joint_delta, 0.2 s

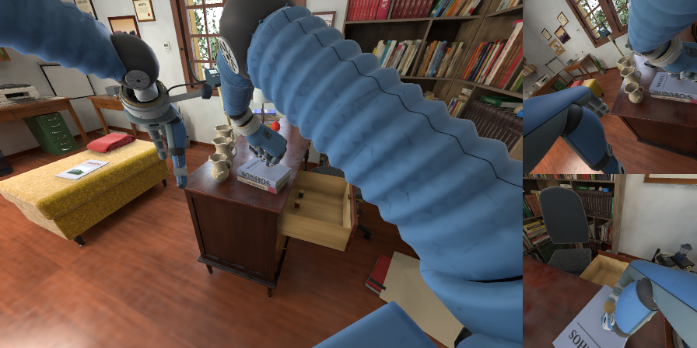R joints 125 -19 -19 70 -10 -59 146, 831 -378 311, 45 -11 -89, -57 -80 -19, 9, tips 27 50 197, 29 99 200, 11 71 102, -19 69 90. L joints 141 11 51 101 99 53 -98, 680 -5 440, 0 0 -100, -100 0 0, 154, tips 26 17 196, 37 -167 198, 7 -168 200, -22 -169 194. Torso joints 132. Camera 104 -35 732, 78 -33 -53, -38 -92 0

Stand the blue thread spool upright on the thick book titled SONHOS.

R498500500500500502501491t501508498i501491498m500500500r500500500
